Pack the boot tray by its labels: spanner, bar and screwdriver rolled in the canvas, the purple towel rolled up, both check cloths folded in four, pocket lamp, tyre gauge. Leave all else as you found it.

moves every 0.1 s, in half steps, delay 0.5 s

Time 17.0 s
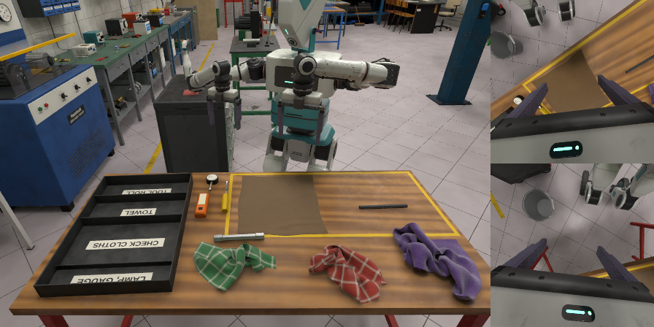C533 R474652570500600500589500455128e436617625 L548632495500600500590500456128e619579508

hold
B501500495
B503500482
B506500465
R497500501 L496500501 B508500450
B509499440
R499500502 B510499436
B510499438
B509500445
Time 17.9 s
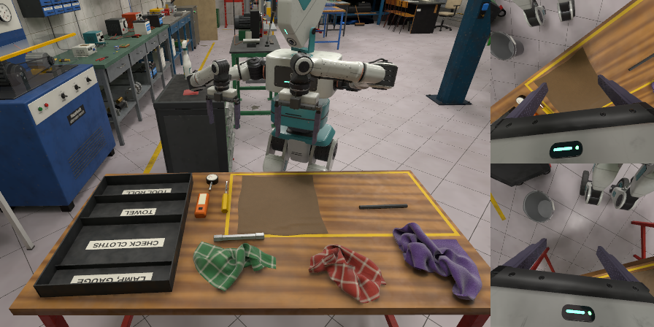C533 R473651571500600500588500453128e436617628 L545632495500600500589500454128e616579507

B507500457
B504500473
B502500489
R501500498 L503500499 B509500499
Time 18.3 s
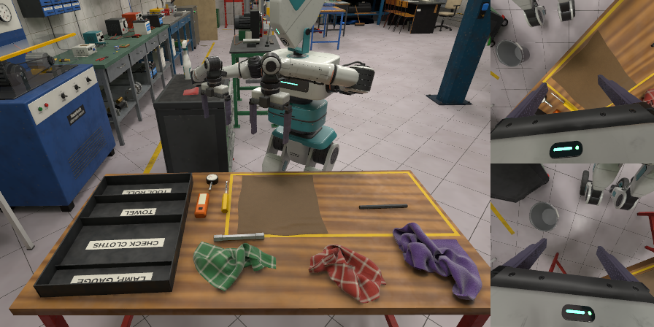C533 R463651589500600500577500437128e438617648 L518632499500600500578499437128e594579497

B523500502
B537500501
B549500499
B556500499
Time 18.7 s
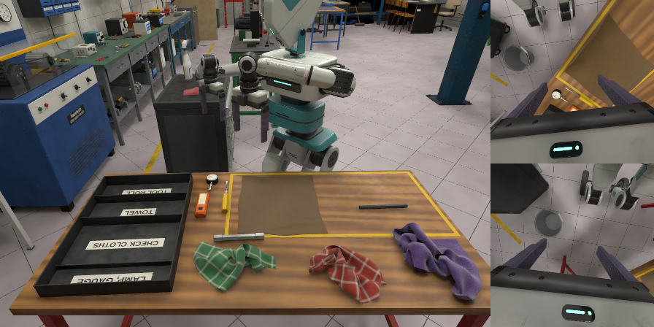C533 R458652599500600500570500428128e441617664 L503632504501600500570499429128e575579493

B558500500
B555500500
B548500500
B537500500
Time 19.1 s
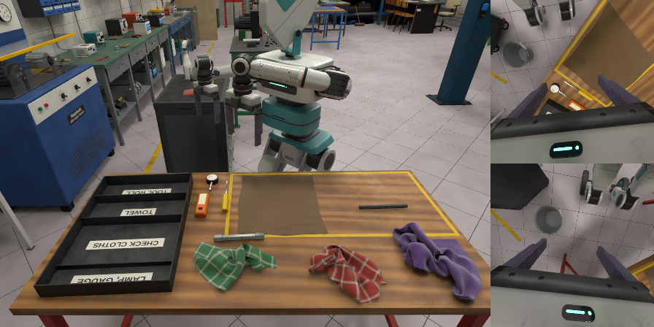C533 R450651590500600500570500428128e435617657 L495632496500600499571499429128e569579486

B524500500
hold
B501500506
B500500516
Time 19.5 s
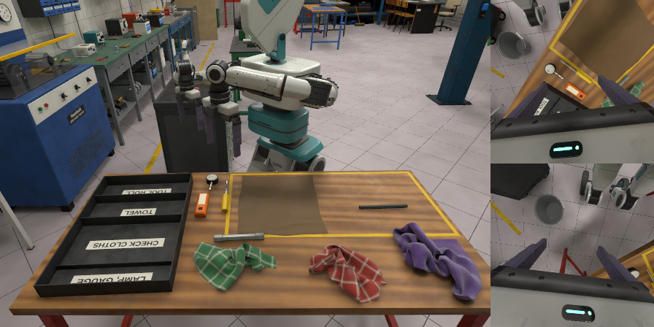C533 R432652573500600500570500428128e417617640 L477632478500600500570500429128e551579469

B502500528
R499502496 L501502496 B504500539
B505500549
L503500499 B506500557
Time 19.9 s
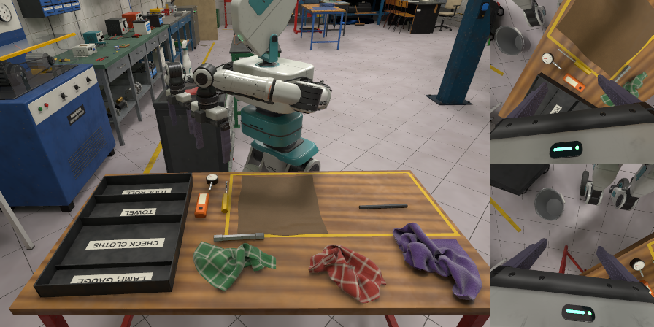C533 R426652566500600500570500429128e409617631 L471632472501600500571500429128e543579461

B506500564
R501500498 B507500570
B507501574
B507501576
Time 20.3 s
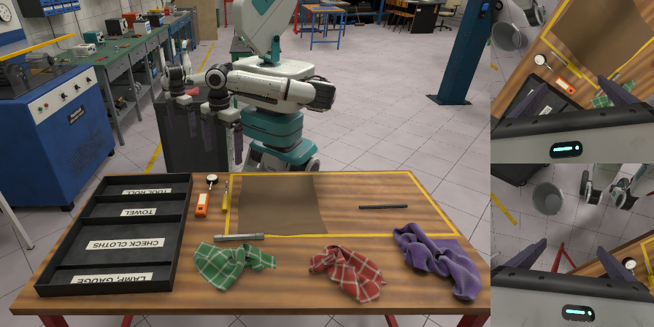C533 R428652555500600500577500436128e405617621 L482632465500600500577499436128e552579461

L502500501 B507501576
B506500575
B506500572
B506500567
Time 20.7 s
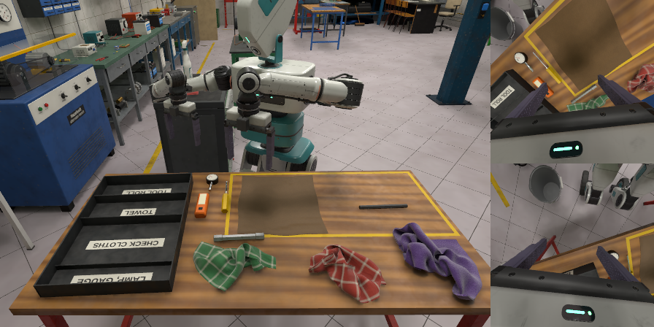C533 R434652531500600500588500452128e398617593 L505632455500600500588500453128e574579465

B506500560
B505500552
L498500499 B504501543
B503501533
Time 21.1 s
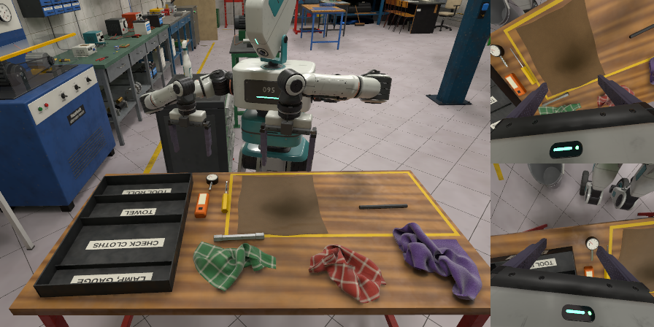C533 R446652507500600500597500474128e398617558 L534632449500600500597500475128e598579474

R499500502 B502500522
R497500501 B501500511
L496498501
hold
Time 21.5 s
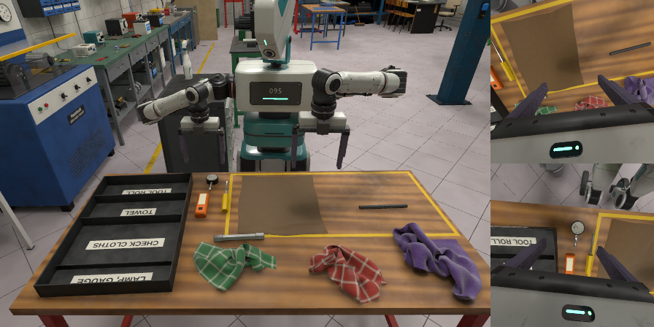C533 R458652492500600500599500490128e403617530 L553632449500600500600500491128e616579486

hold
R499500502
hold
hold
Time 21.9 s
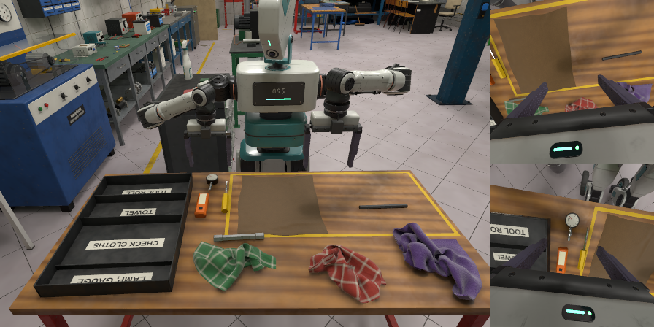C533 R464652486500600500600500497128e407617520 L562632449500600500600500498128e622579492

R503502491500510500494e501492496 L506504500500490500494
R506504481500518500488e503484492 L515510501500480500487
R510506476500522500500e504482489 L523516501500476500500
R513508473500524500482e508482484 L527518503500474500489
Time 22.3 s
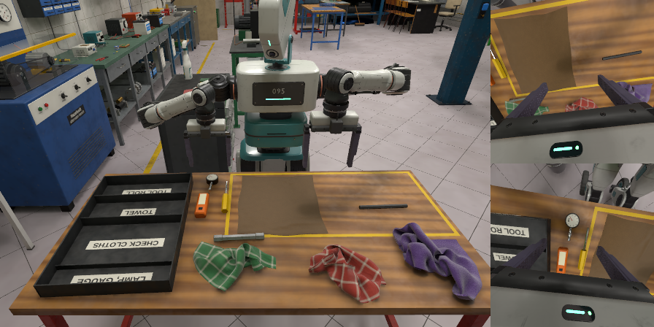C533 R464652486500600500600500497128e406617521 L562632449500600500600500498128e621579491

R516510465500526500500e511484479 L530518504500472500500
R517510461500528500492e514484477 L532520504500472500494
R518510458498528499500e516484476 L537524504500470500500
R520512454498530499494e516482476 L539526503500468500493
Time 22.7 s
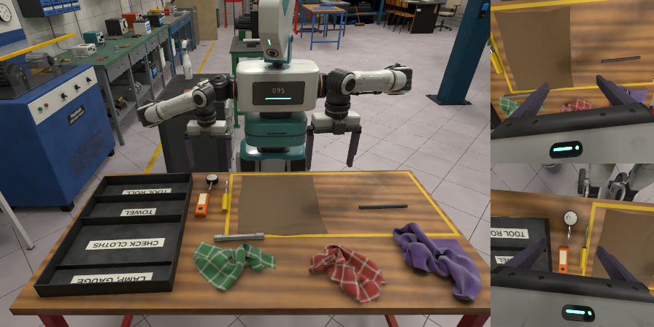C533 R464652484500600500600500490128e407615520 L563633450501600500600499506120e623579492

R520514452500530500500e520478473 L544528502500468500500
R520512448498530499494e525482470 L546530501500468500494
R521512444498532499500e530494468 L547532503502466501500
R522512442498532499493 L549532506502466501494
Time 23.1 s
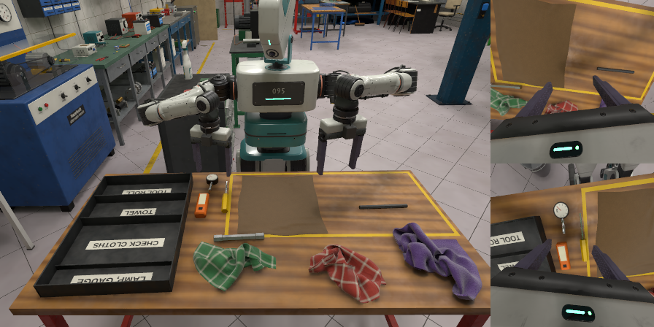C533 R468654476499600501595501468104e409611515 L570637450501600500596500529103e628581494

R522514442498532499500 L549534506500466500500
R522516442498532499494 L551534504500466500493
R522516442500532500500 L551532504500466500500
R522514442500532500494 L551534504500466500494
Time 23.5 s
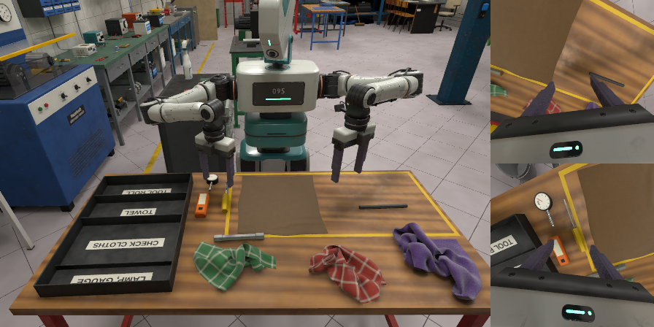C533 R473657465500600500585501447092e414607509 L580644451501600500585500552090e636584498

R523514442497532501500 L549534506501466498500
R525514445497532501494 L547532505501466498494
R522514446498532499500 L545530504500468500500
R522514448498530499494 L542528506500468500494
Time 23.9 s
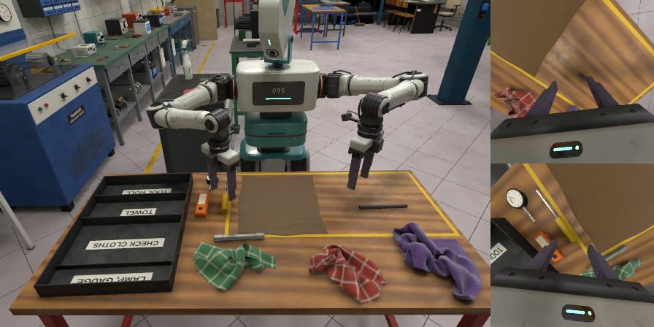C533 R478660452500600501569501427079e422608501 L591651452500600500569500573077e644588503

R521514450497528501500 L540526505500468500500
R520512454497528501494 L538524506500470500493
R518510458498528499500 L534522505500472500500
R515508461498526499493 L531520502500472500494
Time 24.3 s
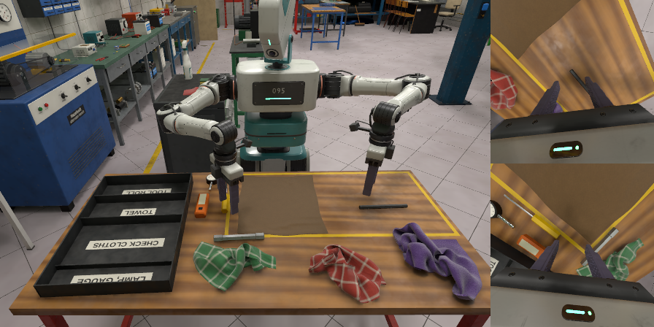C533 R483663441499600501551501414067e433609494 L600658453501600501550499586065e650591508

R511508466498524499500 L530516499500474500500
R511506472498522499494 L525514500500476500494
R510504478497520501500 L519512500500478500500
R506504483497518501500 L513510500501482498500
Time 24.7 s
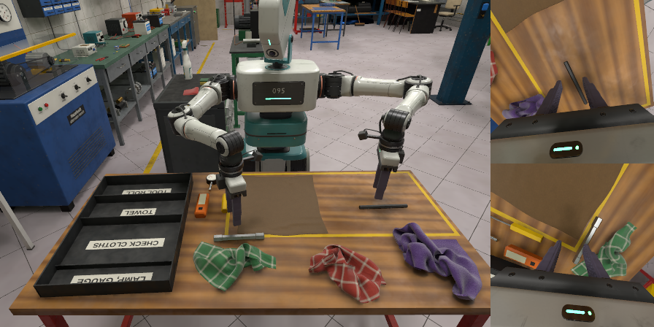C533 R488667429499600501528501404055e443609489 L610664454500600501525499597052e654594513

R503502491498510499500 L508504501501488498500
R499500496500504500500
R500500500
hold
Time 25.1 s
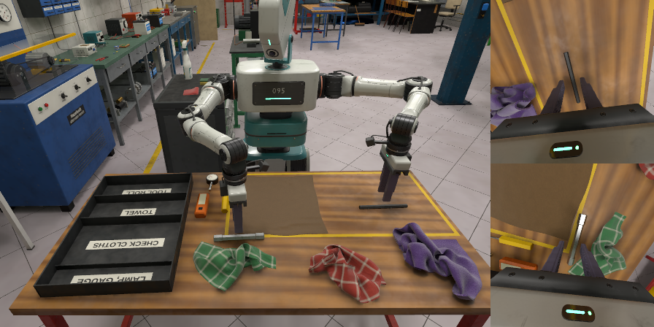C533 R491668422500600501510501400042e452608486 L615668454500600501506499600040e656596516

L498502499498502499503
R500506500 L498508499
R503512499 L500514500
R503520499 L503520499
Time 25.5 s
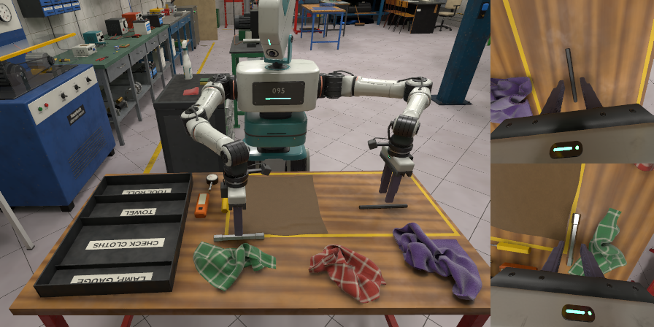C533 R491668420500600501503501400042e456608485 L617669454500600501498499600040e657597517

R501524498 L503524499499500502497
R499526497 L500528500e500502500
R499528496498500499503 L500530500
R499526497 L500528500
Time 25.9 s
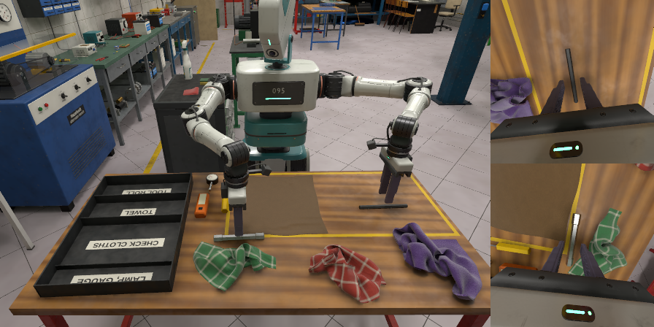C533 R491669420500600500503500400042e456608485 L617670454501600500499500600040e657597517

R499524497 L502526501
R501520498500498500500 L503520499
R500514500500498500503 L501516498
R498506499500500500496
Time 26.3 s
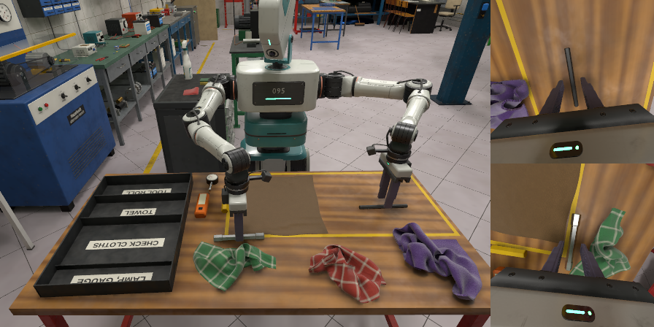C533 R492675420500600500503500400042e456610485 L617676454500600500499500600043e657598517

hold
L500504500500500500503
L500504500500500500503
L500504500500500500503
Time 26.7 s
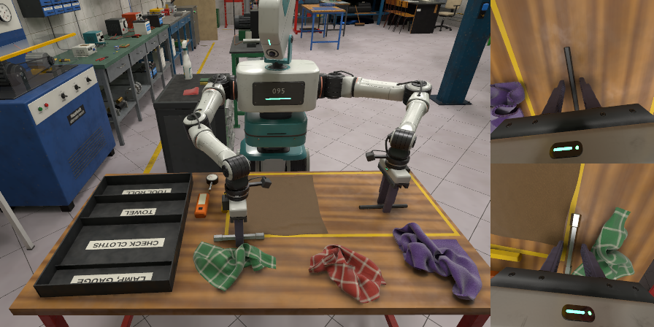C533 R492679419500600500503500400045e457613486 L617680454500600500499500600037e657600517

L499504502500500500503
L499504502500500500496
hold
hold
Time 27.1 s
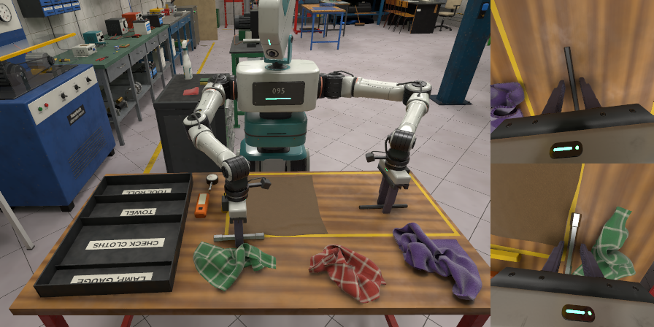C533 R491680419500600500504500400041e457613486 L617681453500600500499500600038e657600516

R501500498500500500460 L499504502500500500460
hold
hold
hold
hold
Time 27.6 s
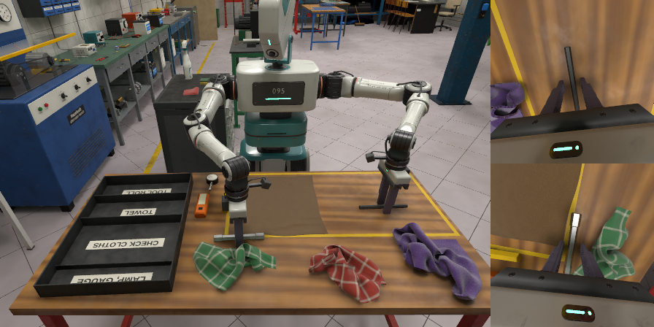C533 R491680419500600500504500400041e457613486 L617681453500600500499500600041e657600516

hold
hold
hold
R501490503 L500496500
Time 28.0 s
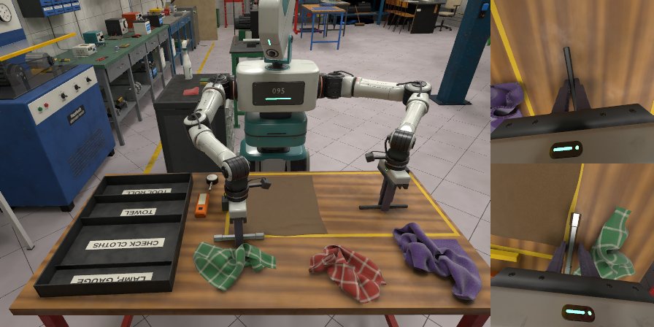C533 R491680419500600500503500400020e457613486 L617681454500600500499500600013e657600516

R503476505 L499488502
R503466509 L497476503
R506462513 L496470505
R508468515 L496468505
R511476518 L497470503
R515488524 L496474505
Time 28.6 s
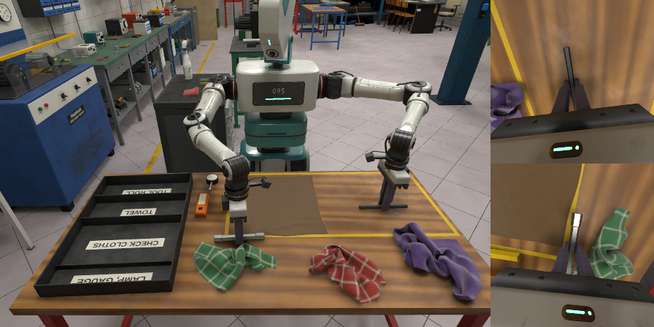C533 R492679419500600500504500400018e457613486 L617681454500600500499500600013e657600516

R523496533 L496480507
R532498544502502501500 L494486506
R537498554502504501500 L491490509
R546498564500504500500 L487492513
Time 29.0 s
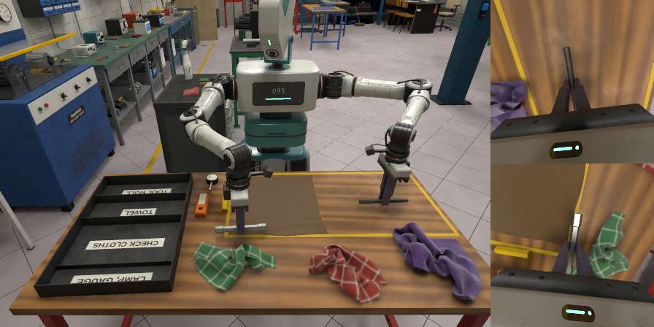C533 R493671422500600500503500400018e454610486 L616675455500600500499500600013e657598517

R552500572501504498500 L487492515500502500500
R556500578503504499500 L484492518
R559502581503504499500 L481492519
R560502579502504501500 L478492520502502501500
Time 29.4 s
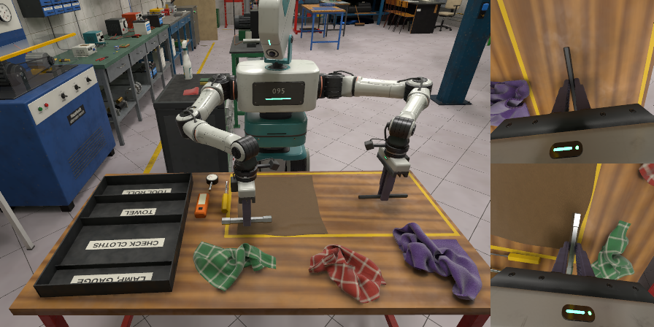C533 R499670430499600500502500400018e451610487 L615671456500600500499500600013e658597518

R557504576502504501500 L478494522
R551504568 L475494523
R544500559503502499500 L475494523500502500500
R533498547 L475494523
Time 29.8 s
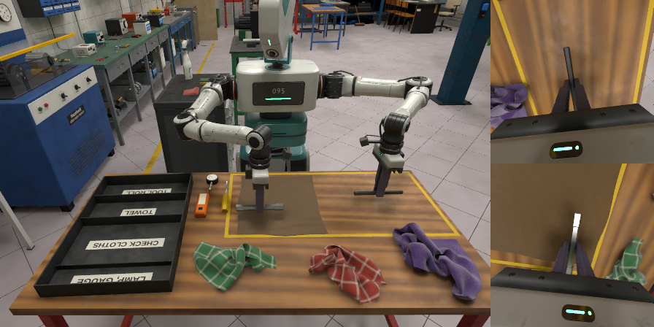C533 R510670446500600500499500400018e448613488 L612669459500600500500500600013e658597519

R523500537500502500500 L475494523e499490502
R516504527500502500500 L476494521499502502500
R511506518 L477494520
R509514516 L479496518502502501500
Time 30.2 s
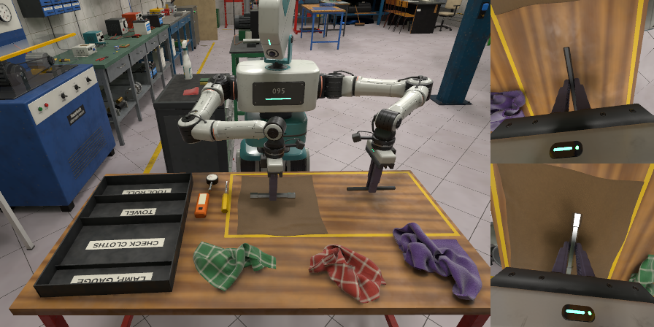C533 R521671461499600500497500400018e452615487 L607668464500600501501499600013e658596519

R508522513 L481498519
R507524511 L484498516500502500500
R505524510 L487498513
R504520508 L490498511
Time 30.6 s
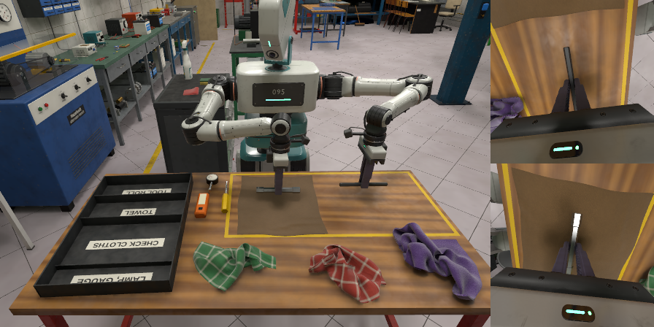C533 R527672470500600500495500400018e455616486 L601667469500600500502500600013e658595520

R503516505 L491498509
hold
R499502502
R500500500
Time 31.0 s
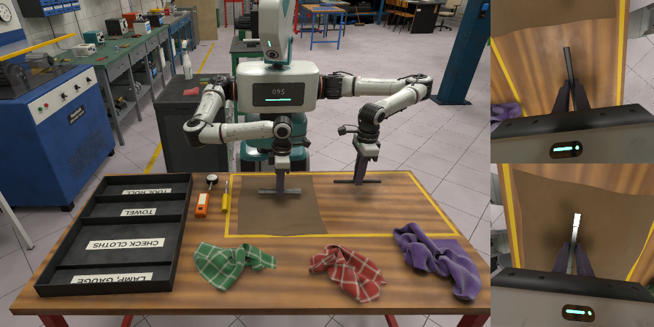C533 R529676472500600501495501400018e455619487 L597667473500600500504500600013e658595519

hold
hold
R498500499
R498502499
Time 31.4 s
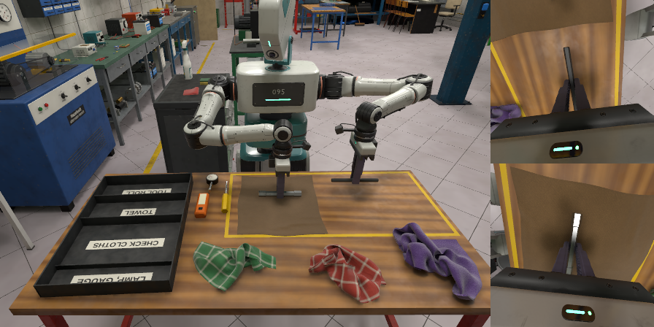C533 R529679473500600500495500400018e456621487 L596666475500600500504500600013e658595519

R498502499
R498502499
hold
hold
R500502500500500500516
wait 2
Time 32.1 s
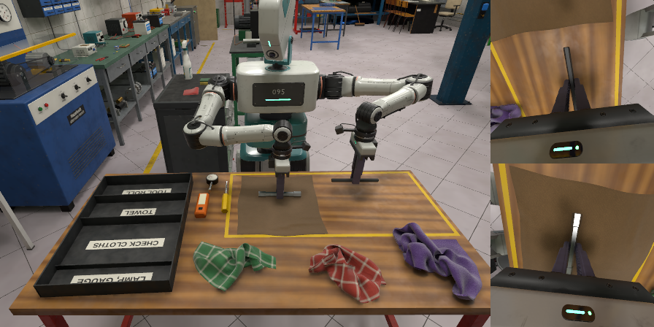C533 R529680473500600500495500400018e455621487 L596666474500600500504500600013e658595519

hold
hold
hold
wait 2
R498484499 L497498501
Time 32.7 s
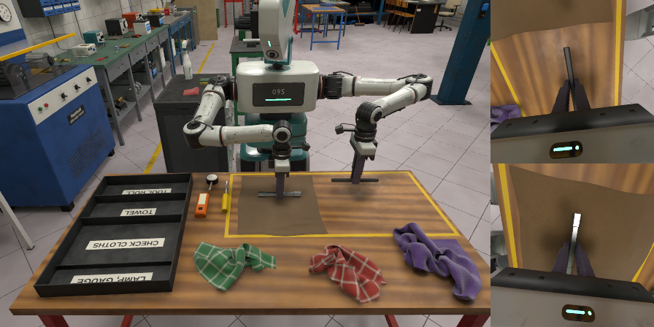C533 R529680473500600500495500400026e455621487 L596666474500600500504500600013e658595519

R494470500500500500504 L495498503
R492458499 L493498502
R490454499500500500506 L493498502
R491460497e492466497 L492498504
R490472499500498500500e488460498 L491498503
R486486497500488500500e487472500 L489500503
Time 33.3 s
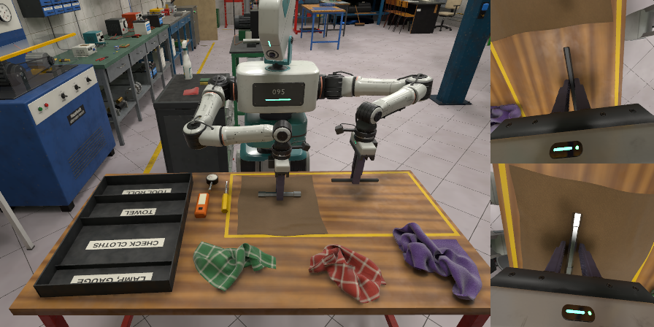C533 R529679473500600500495500400034e455620487 L596666475500600500504500600013e658595519

R482496498500476500500 L489500503
R476500496500470500500 L488498504
R472500497500468500500 L486498504
R465500497502466501504 L480498504
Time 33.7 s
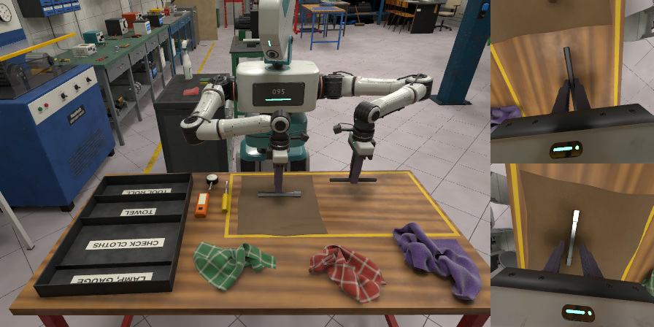C533 R527670473500600500495500400040e453615487 L594666475500600500504500600013e657594518

R461500496500466500500 L473498504
R458500492500466500500 L463500504500502500500
R456500492500464500500 L456500506
R456500492500464500500 L447500506
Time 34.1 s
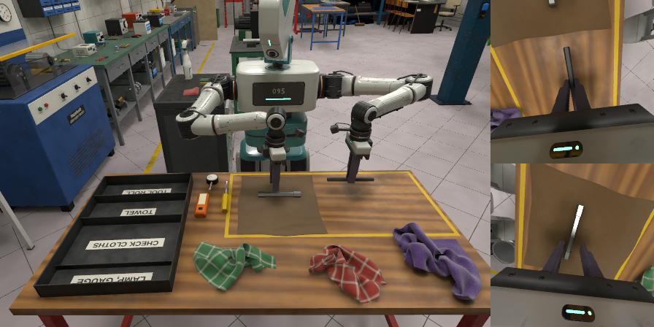C533 R523668472500600500511500401040e449611487 L592666476500600500504500600013e656594516

R456500494499464502500 L439500507
R454500493499462502500 L432502509
R453500490500462500503 L428502508
R451500490502464501500 L425502509e441488455
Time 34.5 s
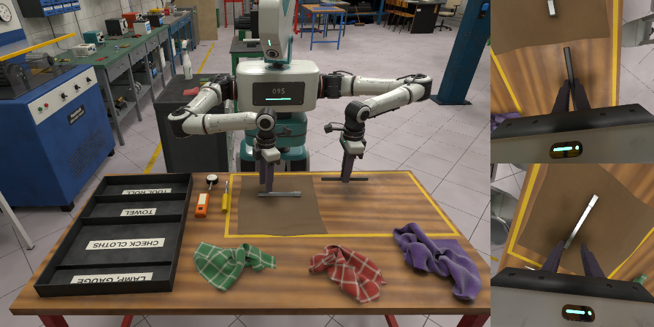C533 R514668471500600500536500407044e442611490 L586666477500600500504500600013e653593512

R450502492502462501500 L425502511
R452500492500462500500 L426502507
R456500492499464502497 L425502504
R458502494499464502500 L427504503
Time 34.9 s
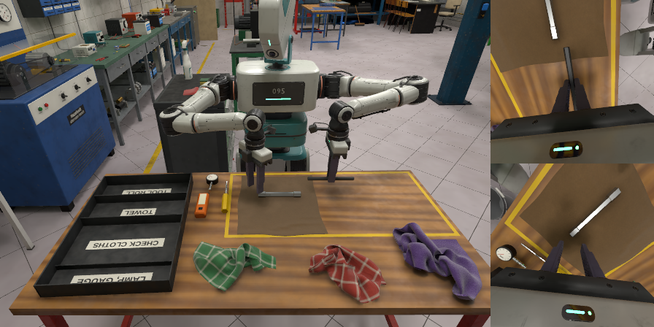C533 R504668469500600499561500421044e434611494 L573667478500600500504500600013e644592503

R458502494500464500500 L429504504
R461500496500464500500 L433504505
R468500496500466500500 L439506505
R473500497500466500500 L450506504
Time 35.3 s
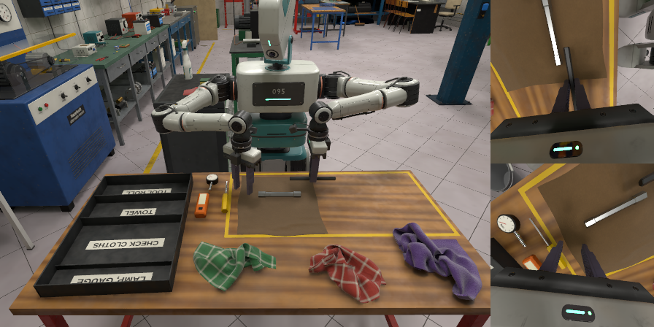C533 R493668467500600500581500441047e426610499 L556667480500600500504500600013e631590493

R478500497499468502500 L459506503e457498490
R484498499499470502505 L468508502
R490500499500472500500 L477508501
R494506500500484500500 L485510501
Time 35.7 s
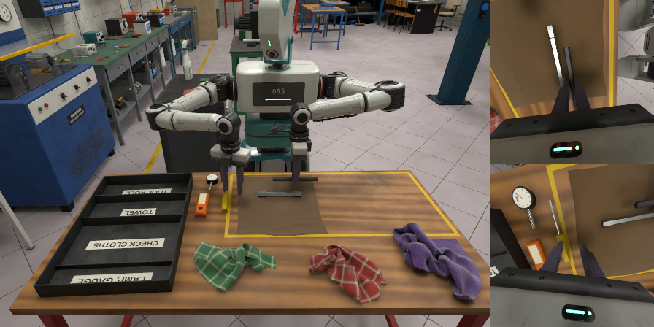C533 R484668466500600500594500466044e420610503 L541668481500600501504499600013e616590486

R498514499 L490514499
R498524499500500500497 L494522500
R498532499 L496526501
R497534501 L496526501
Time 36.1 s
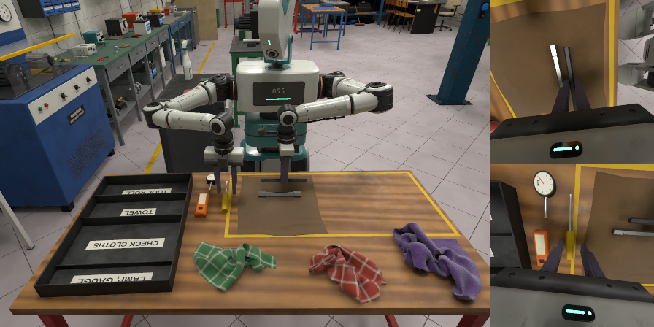C533 R479668465500600499600500490044e417610506 L531670482500600500504500600013e606591484

R500534500500500500507 L496524501
R500528500 L496520499
R498520499 L498514499
R500510500 L500506500
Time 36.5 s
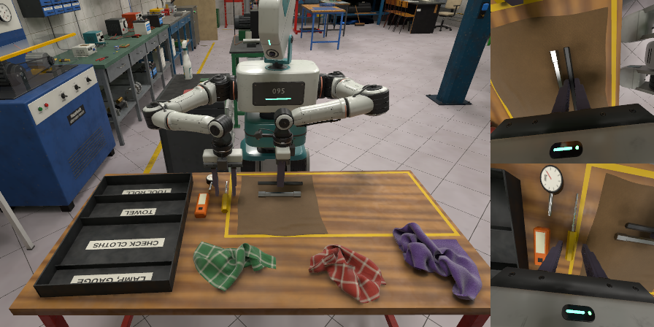C533 R478671465500600500600500498049e416611507 L528674482500600500504500600013e604593483

hold
hold
hold
hold
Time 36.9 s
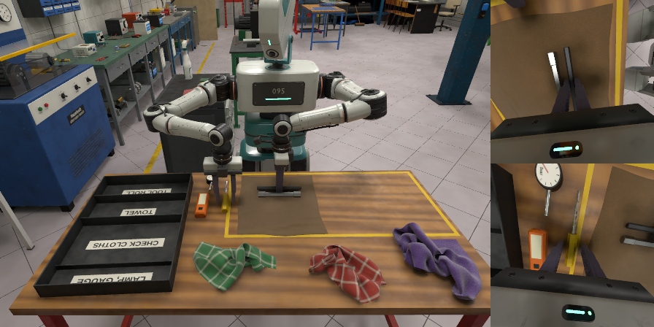C533 R478678465500600500600500498046e416614507 L527679482500600500504500600013e602596482

hold
R500500500500500500460 L500500500500500500515
R500500500500500500460 L500500500500500500508
R500500500500500500460
hold
R499500502500500500468
hold
R498500499
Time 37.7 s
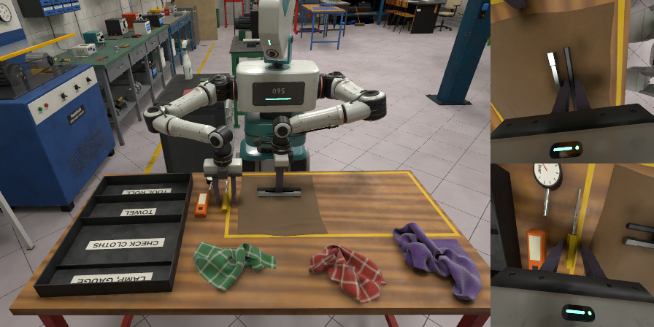C533 R478679465500600500600500498046e416614508 L527680482500600500504500600013e602596482

hold
hold
hold
R502492501 L500490500
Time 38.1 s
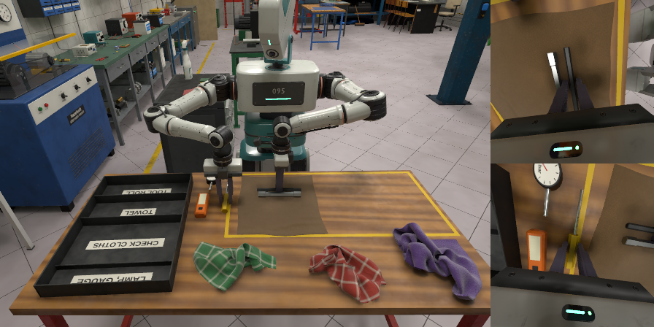C533 R478680465500600500600500498024e416614508 L527680482500600500504500600021e602596482

R501484503 L502480501
R503476503 L504472499
R503470503 L506468500
R503468503 L506470502
R503472503 L508476503
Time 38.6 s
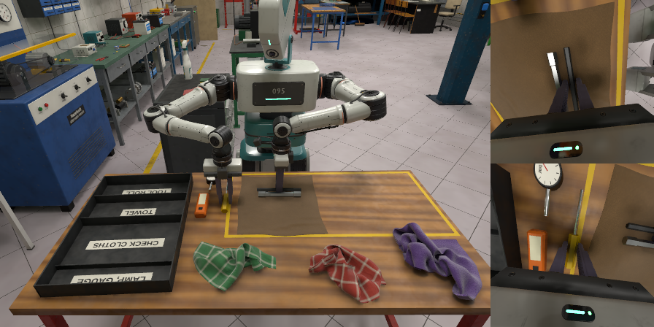C533 R477679465500600500600500498024e416614508 L527680482500600500504500600021e602596482

R505478504 L511482504
R506484506500502500500 L513486504501500498505
R510492508500512500500 L521488507
R512498508500524500500 L528490510500500500503
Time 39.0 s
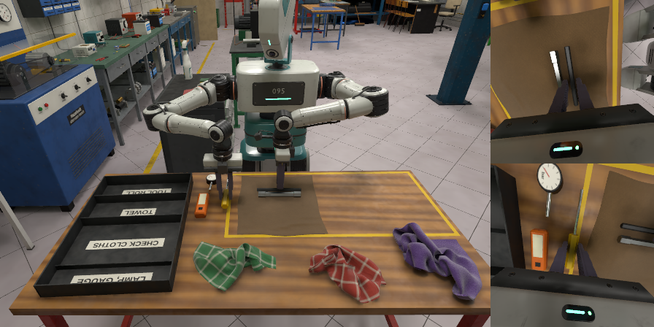C533 R478674466500600500600500498024e416613507 L528674482500600500504500600021e604593483

R518500510500530500500 L536492512
R523500514500532500500 L539492515
R527500515500532500500 L545492517
R530500518500534500500 L549492518e545488517
